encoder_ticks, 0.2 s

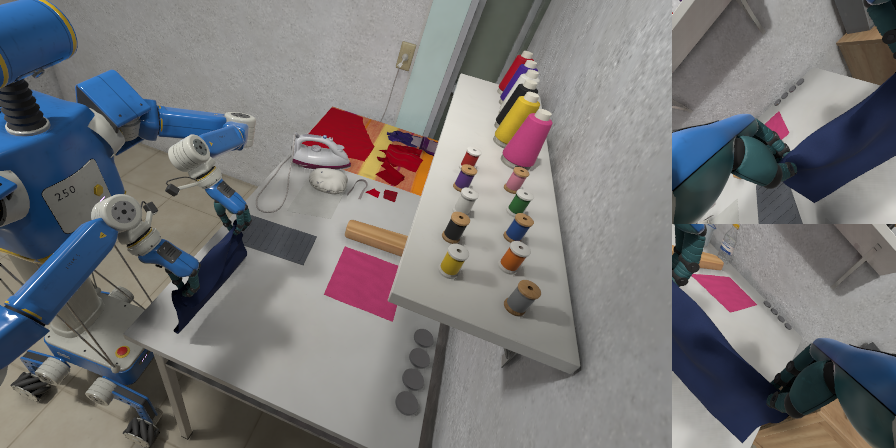R joints 64 59 -47 136 53 -98 79, 487 -113 191, 7 0 -100, 100 1 7, 1, tips 16 31 125, 24 46 124, 4 47 125. L joints 62 54 -45 135 50 -103 79, 487 99 189, 7 0 -100, -100 -1 -7, 0, tips 16 -42 123, 21 -56 125, 4 -55 125. Torso joints 543. Base. Camera 843 -543 917, -10 73 -68, 94 29 16
2774,2721,1511,3593,2648,930,2948,1,16,31,125,24,46,124,4,47,125,2756,2657,1533,3579,2615,871,2943,0,16,-42,123,21,-56,125,4,-55,125,543,0,0,2048

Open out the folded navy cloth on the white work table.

2736,2717,1477,3577,2588,970,2939,0,16,49,119,20,37,120,5,42,122,2728,2664,1491,3558,2566,924,2937,0,17,-52,120,20,-48,122,4,-52,123,541,0,0,2048
